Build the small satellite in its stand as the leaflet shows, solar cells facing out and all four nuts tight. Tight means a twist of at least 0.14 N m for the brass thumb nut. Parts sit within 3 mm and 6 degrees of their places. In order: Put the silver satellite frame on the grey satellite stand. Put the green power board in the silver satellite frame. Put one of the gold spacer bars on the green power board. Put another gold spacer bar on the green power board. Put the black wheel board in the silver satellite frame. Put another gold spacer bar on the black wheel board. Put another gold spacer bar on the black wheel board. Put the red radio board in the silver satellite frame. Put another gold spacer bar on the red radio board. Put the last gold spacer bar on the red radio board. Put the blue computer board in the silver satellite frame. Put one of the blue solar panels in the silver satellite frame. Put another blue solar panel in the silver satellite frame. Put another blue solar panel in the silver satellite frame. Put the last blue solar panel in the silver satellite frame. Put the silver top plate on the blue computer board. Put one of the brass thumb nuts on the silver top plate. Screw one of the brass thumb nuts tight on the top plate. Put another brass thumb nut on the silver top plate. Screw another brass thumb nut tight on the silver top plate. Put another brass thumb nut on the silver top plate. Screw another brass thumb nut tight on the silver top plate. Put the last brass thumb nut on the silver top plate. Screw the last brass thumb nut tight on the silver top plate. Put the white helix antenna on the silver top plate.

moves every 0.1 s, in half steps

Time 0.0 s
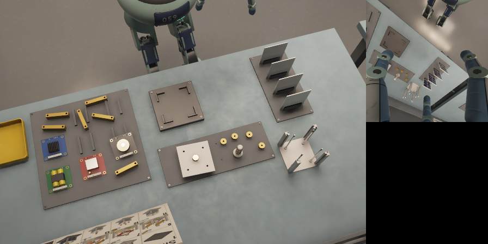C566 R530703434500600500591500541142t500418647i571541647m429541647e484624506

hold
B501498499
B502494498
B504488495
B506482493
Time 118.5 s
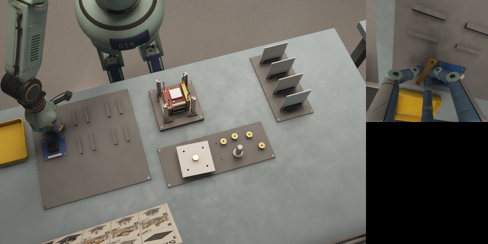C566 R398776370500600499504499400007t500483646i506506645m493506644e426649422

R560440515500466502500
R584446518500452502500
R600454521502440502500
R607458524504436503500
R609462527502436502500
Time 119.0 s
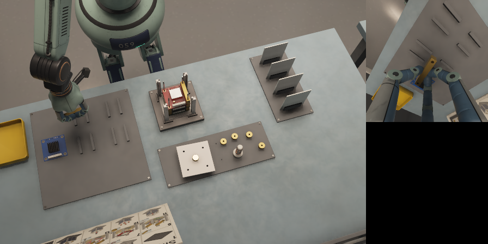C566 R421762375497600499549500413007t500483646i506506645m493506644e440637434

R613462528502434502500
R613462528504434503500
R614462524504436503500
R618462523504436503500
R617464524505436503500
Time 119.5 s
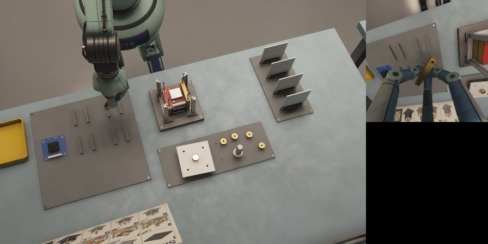C566 R452751382494600498590505458007t500483646i506506645m493506644e452631448

R619468527505436503500
R613476526504438503500
R607482524504440503500
R592492521506450501500
R572500517506460501500
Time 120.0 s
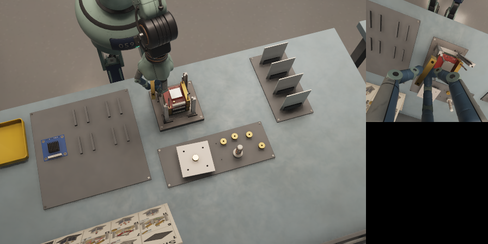C566 R482745389491600497599510513007t500483646i506506645m494506644e458629452

R549510510504472501500
R529516506502484498500
R512512500500494498500
hold
R500500500
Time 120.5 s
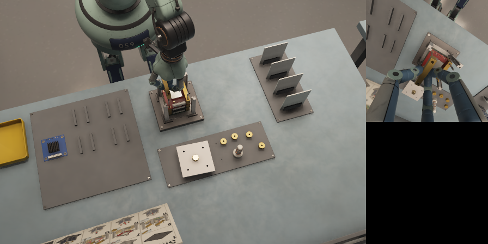C566 R489747390491600497596510527007t500483646i506506645m494506644e461631450

hold
hold
R498504500500498498500
R498508498501498496500
R500510498
R500510500
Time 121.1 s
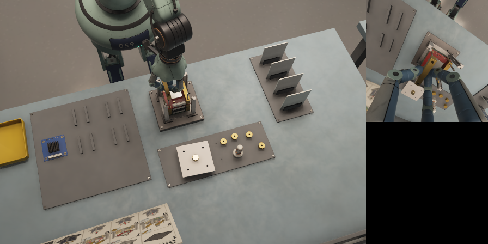C566 R489749390493600498596508528007t500483646i506506645m494506644e461631450

R500512500
R500512500
R500512502
R500512502
R500510500
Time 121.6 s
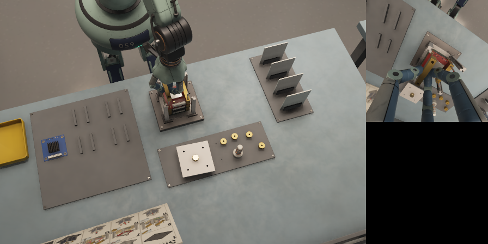C566 R489752390492600498596508528007t500483646i506506645m494506644e462632448

R498510500
R498510500
R500510500
R500510500
R500510498
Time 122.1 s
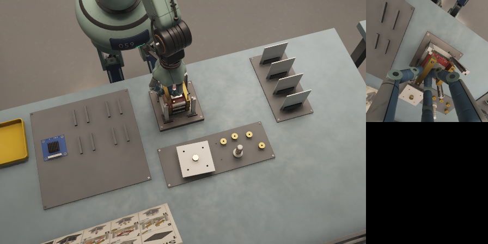C566 R489755390492600498596508528007t500483646i506506645m494506644e463633446

R498510498
R498510498
R498510500
R498512500
R498512500
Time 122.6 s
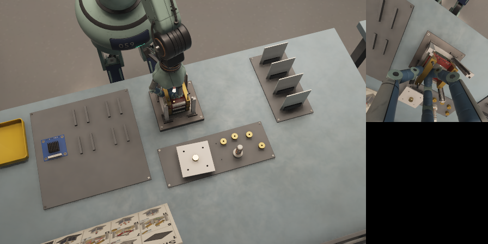C566 R489758390493600498596508528007t500483646i506506645m494506644e464634444

R498512500
R500512502
R500512502
hold
hold
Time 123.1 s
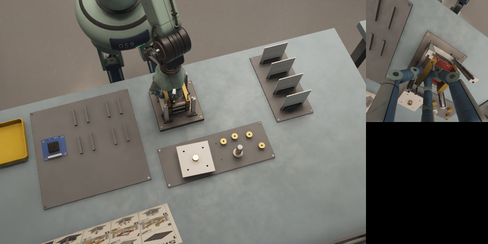C566 R489761390493600498596508528007t500483646i506506645m494506644e465635443

hold
R500500500t500505498i496496497m504496498
Rt500501500i499500500m501500500
Rt500498500i502501500m498501500
Rt500496500i504502500m496502500
Rt500496500
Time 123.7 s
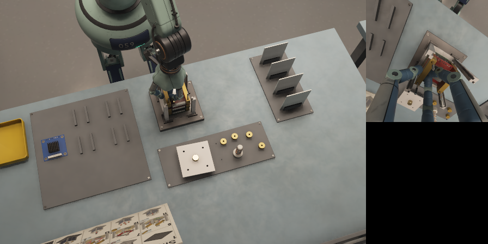C566 R489761390493600498596508528012t500480647i508508645m492508644e465635443

Rt500497500i503501500m497501500
Rt500501500i506502501m495502501
Ri507502501m494502501
Rt500501500i507502501m494502502
hold
